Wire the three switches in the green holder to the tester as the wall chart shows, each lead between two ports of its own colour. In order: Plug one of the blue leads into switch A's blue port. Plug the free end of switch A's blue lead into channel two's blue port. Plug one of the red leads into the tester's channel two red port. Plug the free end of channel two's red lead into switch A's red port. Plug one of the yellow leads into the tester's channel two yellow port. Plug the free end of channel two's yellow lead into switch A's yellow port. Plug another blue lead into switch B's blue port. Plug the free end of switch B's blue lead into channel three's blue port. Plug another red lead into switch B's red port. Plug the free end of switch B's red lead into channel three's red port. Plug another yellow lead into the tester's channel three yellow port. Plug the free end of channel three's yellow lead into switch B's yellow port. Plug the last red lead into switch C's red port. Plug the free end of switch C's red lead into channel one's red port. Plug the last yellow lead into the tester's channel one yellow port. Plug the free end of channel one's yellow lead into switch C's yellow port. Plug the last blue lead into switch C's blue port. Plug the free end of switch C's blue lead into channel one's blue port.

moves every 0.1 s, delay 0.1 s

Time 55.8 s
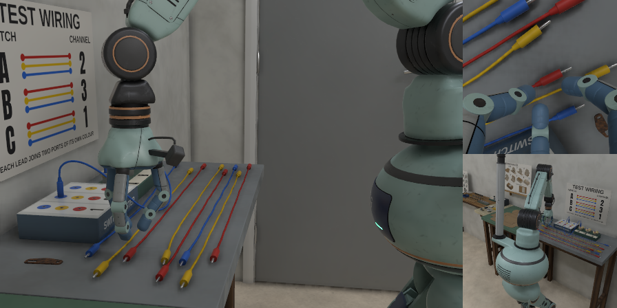C512 R464564422500600497408498460025t500486647i529517647m489507647e520438444

hold
Ri502501500
R500502500
R499509499500502500500
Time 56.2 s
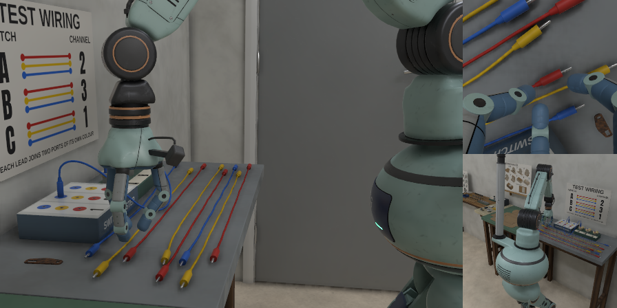C512 R464564422500600497408498460028t500486647i534520647m489507647e520438444

R498516499499503500500
R499517499
R499513499
R500509499
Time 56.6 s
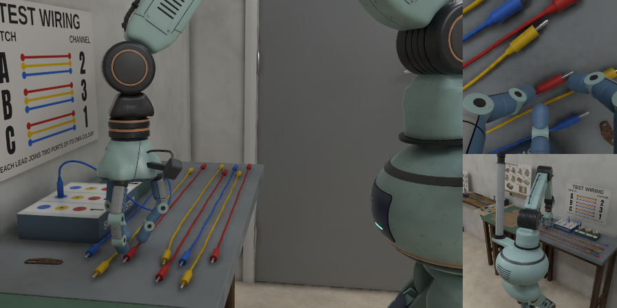C512 R464569422500600496407498462028t500486647i534520647m489507647e518442444

R500506500
hold
R500501500
Ri499499500
